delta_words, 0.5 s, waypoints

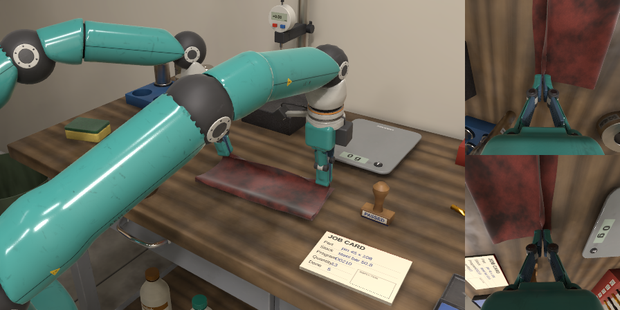R 166 499 804, 6 99 9, 54 -11 84, 2. L -31 498 929, 27 96 6, -51 20 -84, 2. Camera 1437, -1 49 87, 100 3 0

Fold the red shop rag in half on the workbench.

R right 7 down 15 away 12 tipright 1 close 2 L right 8 down 16 away 12 tipaway 0 close 2
